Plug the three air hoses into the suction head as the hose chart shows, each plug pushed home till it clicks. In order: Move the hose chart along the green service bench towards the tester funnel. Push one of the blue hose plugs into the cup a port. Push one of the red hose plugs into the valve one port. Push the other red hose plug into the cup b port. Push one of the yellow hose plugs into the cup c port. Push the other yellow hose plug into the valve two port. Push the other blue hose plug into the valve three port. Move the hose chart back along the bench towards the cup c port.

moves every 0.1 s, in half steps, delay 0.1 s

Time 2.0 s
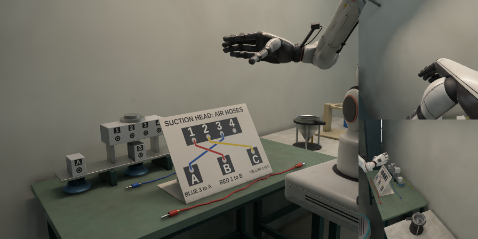C512 R556503530408518465461457581136t521485675i530648677m506649678r482650673l460647646e627455441

hold
Ri499500500m500497500
Ri497500500m500473498r500485502l500497502
Ri494500500m501437479r501441491l502469509
Ri493500499m502422446r502416458l509424494
Rm503443439r503428424l511413455
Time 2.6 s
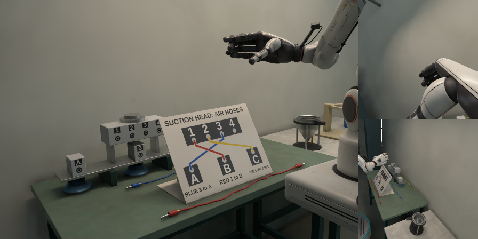C512 R556503530408518465461457581119t521485675i525648677m506602667r483610671l461628653e627455441

Rm502476455r501466433l506444432
Rm501495482r501493463l502483451
Rm500498491r501500491l499502478
Ri499501500m500500493r501500497l501501494
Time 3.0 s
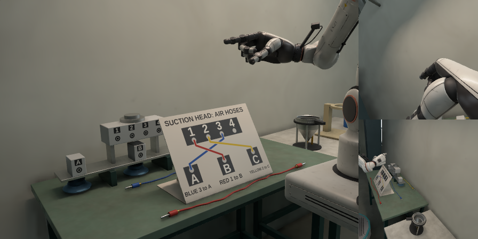C512 R556503530408518466461457581097t521484675i522643678m509562612r485557596l469554591e627455441

R495502504498498495500t500506501i499496500m500500495l501501495
R485508510498496487500t500511501i500490500
R475512516496492478500t500513501i500488500
R468516521493490471500t500513500i500489500
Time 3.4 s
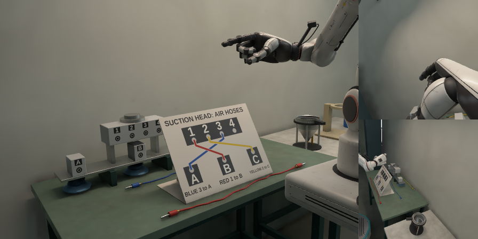C512 R554504531410524463456460581085t522493676i521635678m508562606r486557594l470556585e627455442

R466518525493490467500t500513500i500488500
R464520524494492465500t500513500i500488500
R463520526494494465500t500513500i500489500
R462522525494494465500t500512500i500488496
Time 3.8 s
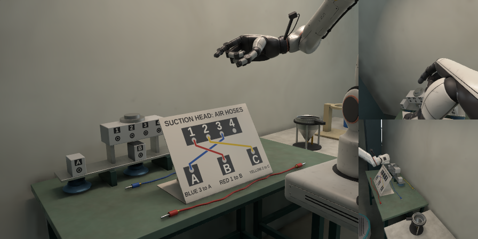C512 R547510536422542454442478578061t522509677i521621678m508562606r486557594l470556585e627454447

R463522523494494465500t500510499i500488490
R462522525497496464500t500509494i501488482
R463524523497496464500t500510487i502489483
R461524522497496464500t500509484i502490489
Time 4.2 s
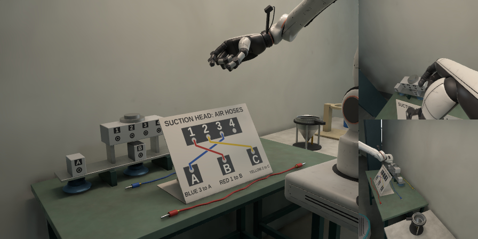C512 R539516541438558447434498575039t522522673i522604664m508562606r486557594l470556585e626455454

R461526522497496464500t500503491i502490496
R460528519497498464500t501505490
R461530518498498465500t502509494
R462530516500498466500t502511494
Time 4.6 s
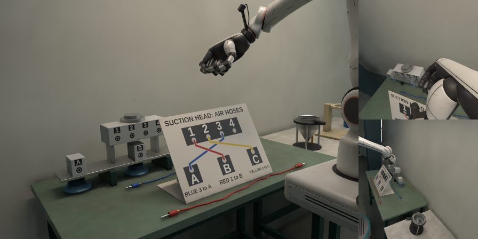C512 R531523545458570442434520572025t522531658i525593657m509562605r486557594l470556585e621456464

R463534514500500466500t500501502i500497499m500500499l500500499
R465538511501500464500t500506500i502489495m500500496r500501497l501500497
R467546507501500464500t500498500i499500500m500500501r500501500l501500500
R469554503501500464500t501502498i500502501m500500502r500500501
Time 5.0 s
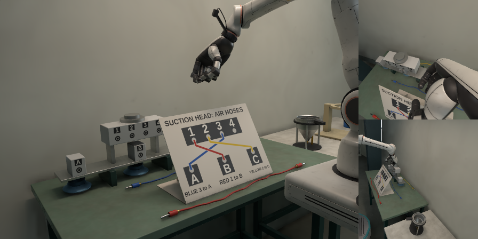C512 R524532548479578441441538572014t523538657i526587654m509562603r486557592l470556583e613459474

R479568493501500469500t501501499i499506503
R492582482503500474500
R505578473502500483500i499501500
R513558473
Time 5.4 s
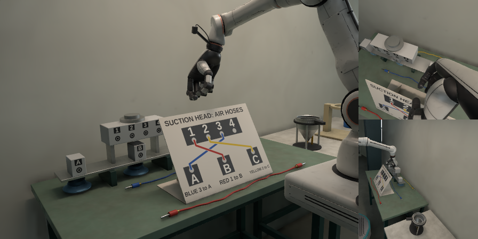C512 R521548546497581441451550572015t524540655i525592657m509562606r486557594l470556585e604463480

R513532480
hold
hold
R503498499
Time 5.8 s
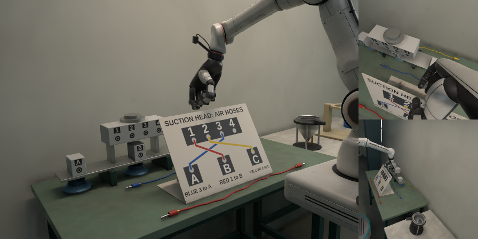C512 R522554543497581442452550572015t524540655i524592657m509562606r486557594l470556585e605463478

hold
hold
R505496498
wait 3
R507506495501502498500
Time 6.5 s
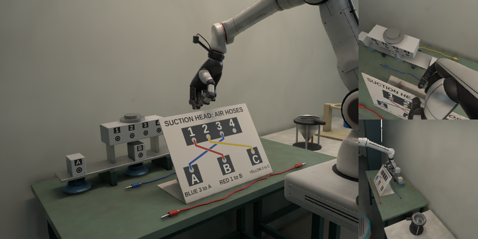C512 R523554543497581442452550572015t524540655i524592657m509562606r486557594l470556585e605463478

R514516491
R518528487500502500500
R519534485
R517530486
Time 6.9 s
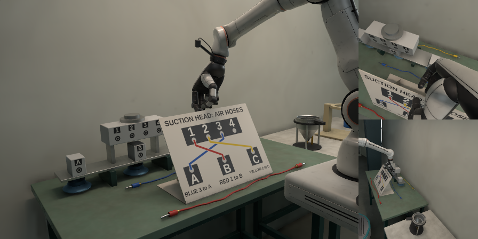C512 R526559542497581442453550573015t524540655i524592657m509562606r486557594l470556585e606462477

R511520488
R507510492
hold
hold
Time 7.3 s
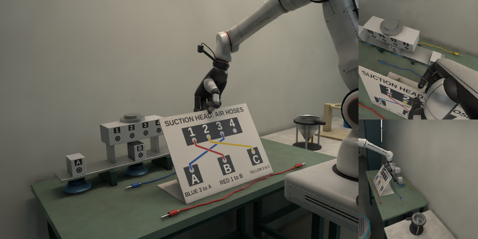C512 R527563540497582442453550573015t524540655i524592657m509561604r486557594l470556585e607461476

Rt500503500i500497500
Rt500505500i501495500
Ri501495500
Rt500503500i501495500
Rt500502500i500495500
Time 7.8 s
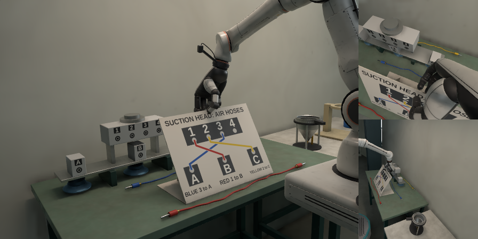C512 R527563540497582442453550573009t524545655i525588657m509561604r486557594l470556585e607461476

Rt500502500i500495500
Rt500503500i500495500
Rt500504500i501494500
Rt500504500i501494500
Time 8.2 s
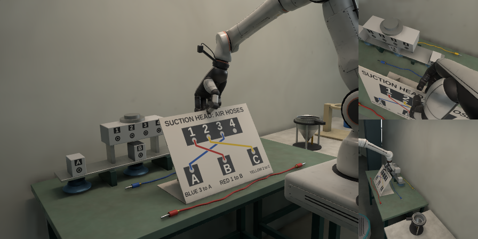C512 R527563540497582442453550573003t525547655i525583657m509561604r486557594l470556585e607461476

Rt500504499i501494499
Rt500504499i501494499
Rt500504500
Rt500504500i499500500
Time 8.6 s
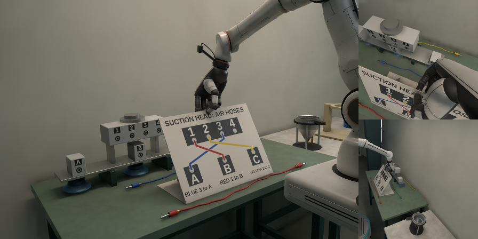C512 R527563540497582442453550573000t525552654i527576657m509561604r486557594l470556585e607461476

Rt500504500i499501500
Rt501507496i501491495m500501499r500500498l500500498
Rt502516490i504482489m500500496r500500496l500500496
Rt503523485i505476484m500500495r500500496l501500496
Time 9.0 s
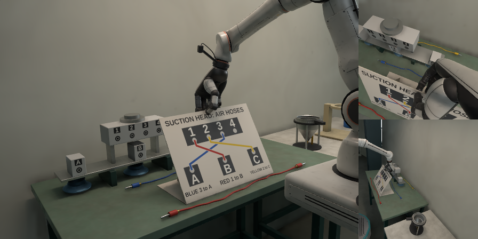C512 R527563540497582442453550573000t525555654i527575656m509562604r486557593l470556584e607461476

Rt503521488i504480487m500500495r500500496l501501496
Rt503518491i504483490m500500496r500500496l501501496
Rt501514493i502486492m500500496r500500496
Rt501513493i502487493m500500496r500501496l500501497
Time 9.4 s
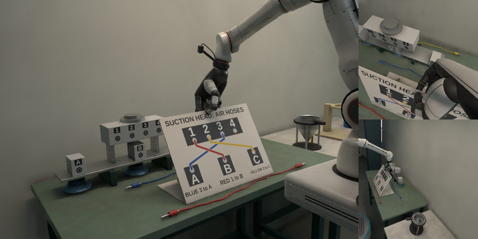C512 R527563540497582442453550573000t525555654i527574656m509562598r486557587l470557579e607461476

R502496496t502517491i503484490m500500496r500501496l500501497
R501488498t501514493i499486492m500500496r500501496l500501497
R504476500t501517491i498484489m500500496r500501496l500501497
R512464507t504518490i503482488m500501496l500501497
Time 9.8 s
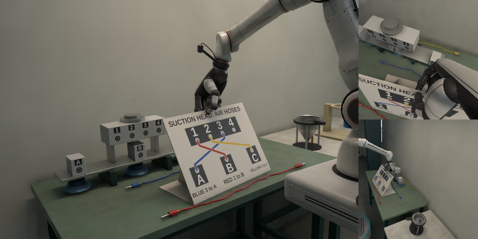C512 R527562540497581442453550573000t523555654i527574657m509562593r486558583l470558575e607461476

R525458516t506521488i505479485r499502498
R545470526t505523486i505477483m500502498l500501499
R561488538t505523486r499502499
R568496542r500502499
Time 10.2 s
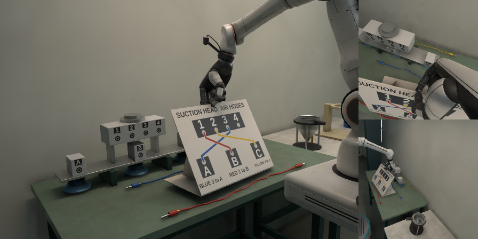C512 R534556544497582443453549573000t523556654i527574657m509564589r486559580l469559573e610460475

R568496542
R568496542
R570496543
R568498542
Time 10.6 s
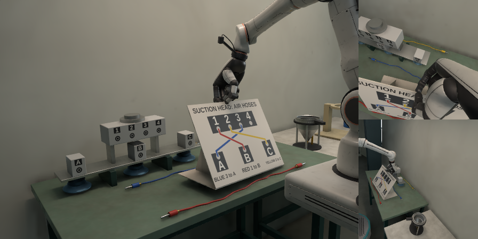C512 R549555554496582442453549573000t523556654i527574657m509564589r486561580l469560572e613461478

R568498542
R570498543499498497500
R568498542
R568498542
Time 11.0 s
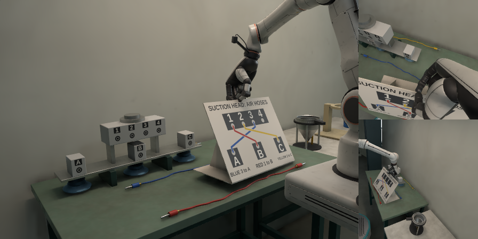C512 R563556563497582442453550573000t523556654i527574657m509564589r486561580l469560572e616462482

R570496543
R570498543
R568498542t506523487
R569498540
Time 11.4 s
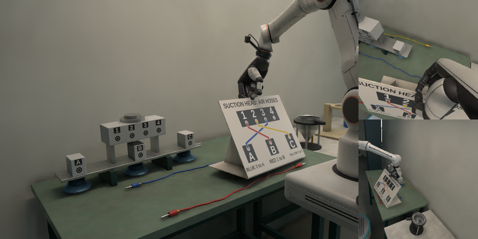C512 R578556573497582442453550573000t523556654i527574657m509564589r486561580l469560572e619464488

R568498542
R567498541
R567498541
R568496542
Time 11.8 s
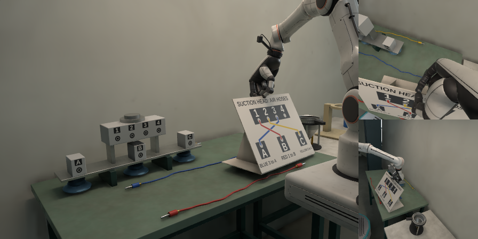C512 R593556583497582442453550573000t523556654i527574657m509564589r486561580l469560572e623468495

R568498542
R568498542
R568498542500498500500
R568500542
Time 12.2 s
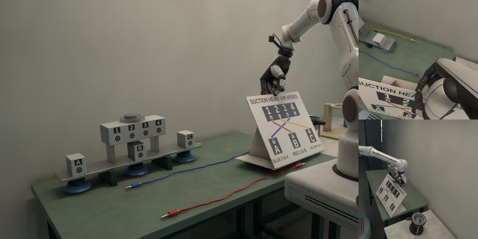C512 R608556592497582442452550573000t523556654i527574657m509564589r486561580l469560572e627474503

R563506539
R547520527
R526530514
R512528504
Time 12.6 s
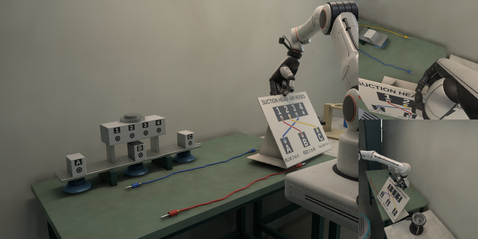C512 R620559600497582442452550572000t523556654i527574657m509564589r486561580l469560572e633481512

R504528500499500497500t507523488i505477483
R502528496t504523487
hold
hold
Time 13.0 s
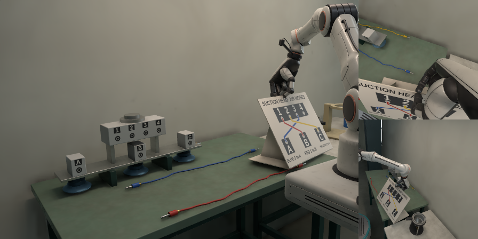C512 R619560601497582442452549572000t525553653i527572656m509564589r486561580l469560572e633483513

Ri505479485
Rt502519491i503484489
Rt501507498i501494497
R505520496t500499500i500501500
R504516497t500499500i499502501
Rt499498500i499503501
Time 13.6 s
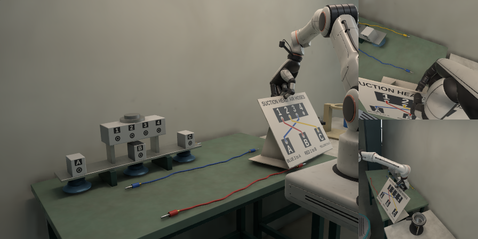C512 R620562601498581442452550572000t525551654i527572655m509564589r486561580l469560572e633484514

R499500497t500499499i500503500
R497496496t500495500i499507500m500499502r500499502l500499502
Rt499487502i498515500m500500503r500498506l500500505
R496494498t499484502i498516501m500498510r500498505l500498507
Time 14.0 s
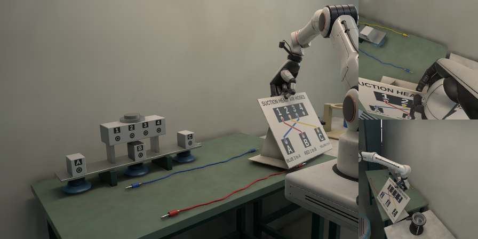C512 R620562601498581442452550572002t525547653i526578655m509564590r486560581l469559573e633484514

R496488503t499491501m500498512r500498509l501497509
R494482506t500500499m500498511l501497505
R491474509t501505499m500500507r500499507l501498504
R489466512t501505500r500500503l501500502
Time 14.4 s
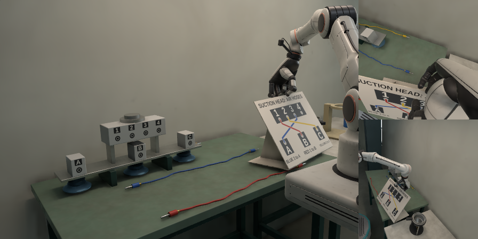C512 R619559602498581442452550572018t524537655i525592657m509561602r486558590l469556582e633484514

R488462514r500500503l501500502
R491464513m500500501
R490470510
R492480507
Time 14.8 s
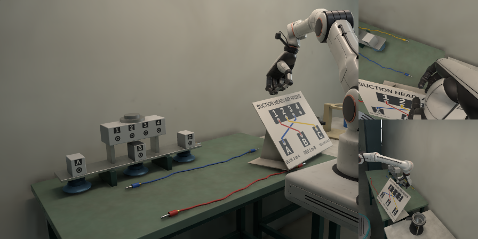C512 R617552606498581442452550572015t524541655i525592657m509562605r486557594l470556584e632488517

R495490502
hold
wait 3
R499498497
hold
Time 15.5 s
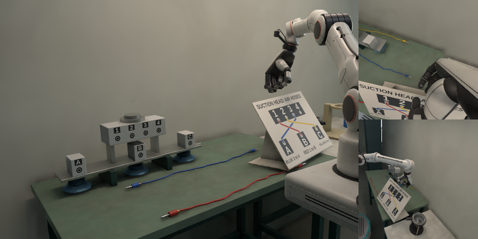C512 R616550606498581442452550572014t525541655i525592657m509561605r486557594l470556585e632490519

hold
R495508493
R492518489
R492530485
R493538483
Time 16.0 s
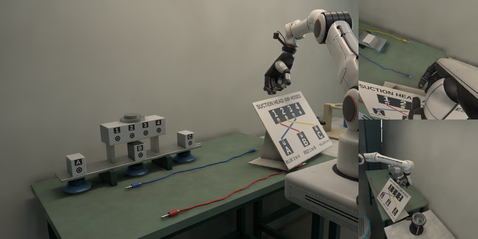C512 R615553605498581442452550572014t525541655i525592657m509561605r486557594l470556585e631488518

R497540480
R502538479
R508530481
R509520487
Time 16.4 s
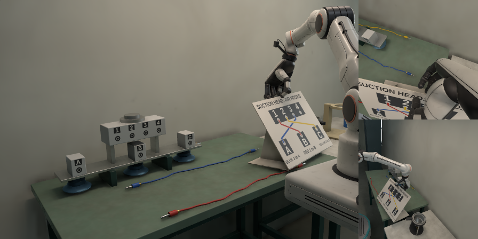C512 R615562601498581441452551572014t525541655i525592657m509562605r486557594l470556585e631485515

R505510491
hold
hold
Rt500501499r499499502
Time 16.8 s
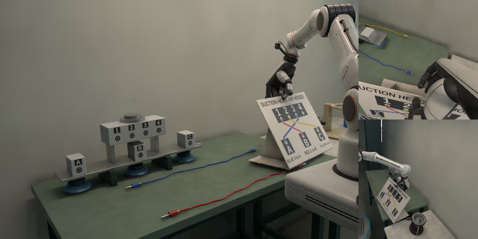C512 R616563601498582442452550572016t524540655i525592657m509562605r486557592l470556584e631483513

Ri500497500
Ri500495500r500500502
Rt500501500i500495500
Ri500495500
Ri501495500
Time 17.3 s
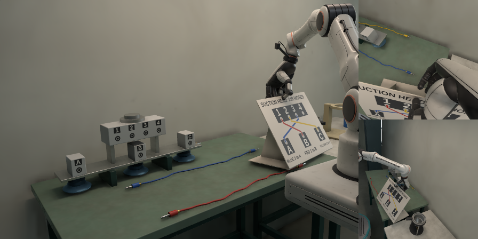C512 R616563601499582442452550572014t524539655i525588657m509561605r486557592l470556584e631483513

Rt500501500i501495500
Ri501495500
Ri500495500
Ri500495500
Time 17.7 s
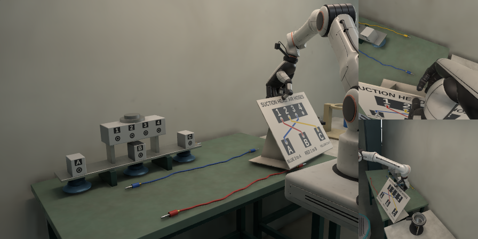C512 R616563601499582442452550572012t524539655i526583657m509562605r486557592l470556584e631483513

Ri500495500
Ri501495500
Rt500506499i500498499
Rt501514496i502492495m500500497r499501499l500500498
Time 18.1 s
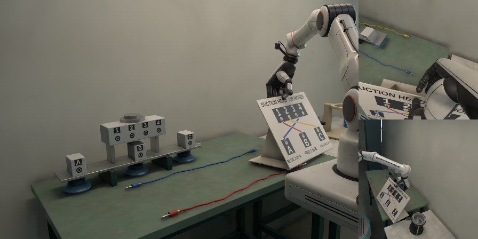C512 R616563601499582442452550572009t524539655i526577657m509561605r486557592l470556584e631483513

Rt502523491i503485489m500499495r500500496l501500496
Rt503528487i504480486r500500496
Rt503522490i503487491m500500495r500501496l501501496
Rt503524489i503484491m500500495r500501496l501501496
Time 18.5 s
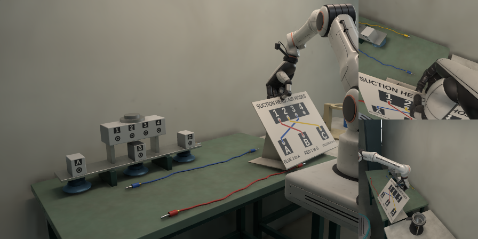C512 R616563601499582442452550572000t525548652i529569651m509561601r486557589l470556581e631483513

Ri503484491r500501496
Rm500500496r500501496l500501497
Ri504484489m500500496r499501496l500501497
hold
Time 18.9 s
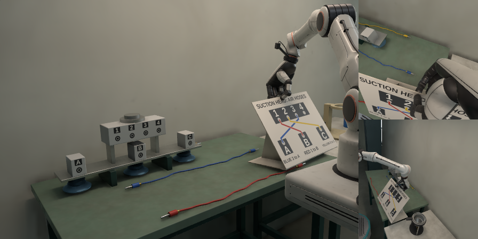C512 R616563601498581442452550572000t524549654i528569653m510561596r486559584l470557577e631483514

Rm500501496r499501497l500501497
R500500496
R503494495502502501500
R503484495502506501500m500502498r500502499l500501499
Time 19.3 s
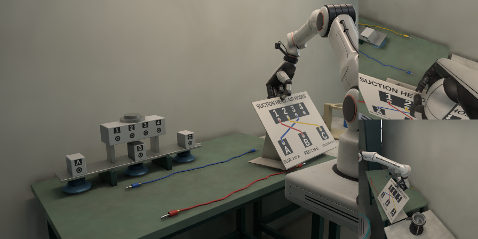C512 R616563601498581442452550572000t524549654i528569653m510562591r486560581l469559574e631483514

R503478495503508504500
R504482500504516505500
R506492501506522506500
R507506499505518503500
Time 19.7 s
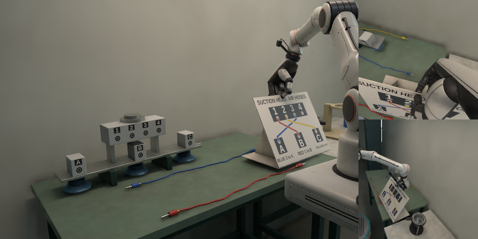C512 R616560601492582444457548576000t523550654i528569654m510564589r486561580l469560573e632480511

R504514497
R499516497
R498512499i504483488
hold
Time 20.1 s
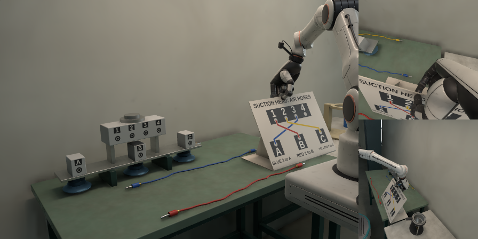C512 R617563601486583446462546581000t524550654i528569654m510564589r486561580l469560573e633478508

hold
Rt503517492i503487491
R499500497t501506497i501495497
R499498497t500499500i500501500
hold
R500496500t500498500i500502501
R500494500t500498500i499502501
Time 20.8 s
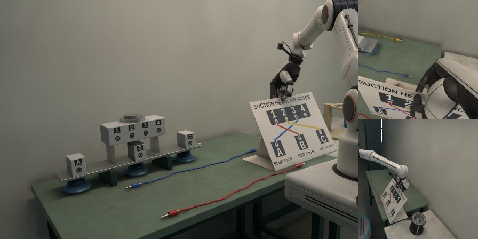C512 R617564601487583446462546580000t523548654i528570654m510564589r486561580l469560573e633479509

R498494499t500495500i498508501m500499502r500499502l500499502
R498494499t500489501i497517501m500500503r500500505l500500504
R496488503t500489500i497519501m499498510r500497508l501498505
R494482506t500494500i498514501m499499506r500499504l502497508
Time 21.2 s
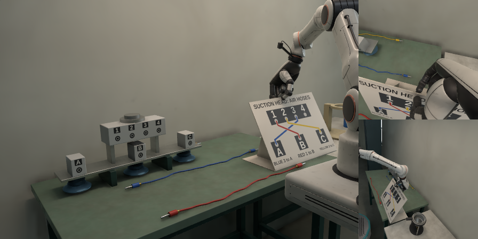C512 R616563601487583446462546580007t523543655i526578655m510563590r486560582l468559574e633479509

R493472510t501500500m499498511r500496506
R491466513t501503500m500500508r500498507l501499505
R490462515t501504500m500500507
R490464515r500500503l500500502
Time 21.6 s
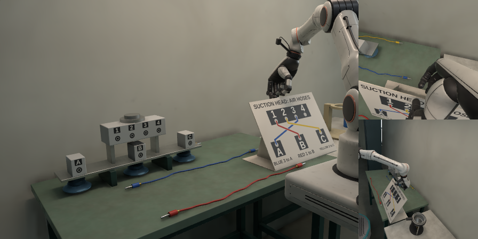C512 R615557604487583446462546581018t524538655i524592656m509561602r486557590l470556582e632480510

R492470511r500501501
R493478508m500500501
hold
R499496497
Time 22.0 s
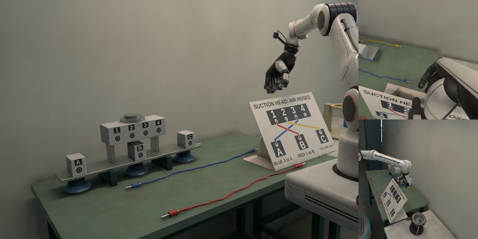C512 R613551607487583446462546581015t524541655i524593656m509562605r486557594l469556584e632483513

hold
hold
R485498503503498504500
R468500508506496510500
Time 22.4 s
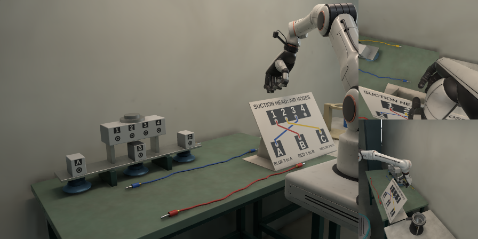C512 R613551607487583446462546580015t525541655i524593656m509561605r486557594l469556584e632483513

R453500511509492514500
R450500512512492516500
R456500510511494513500
R469498506509496509500
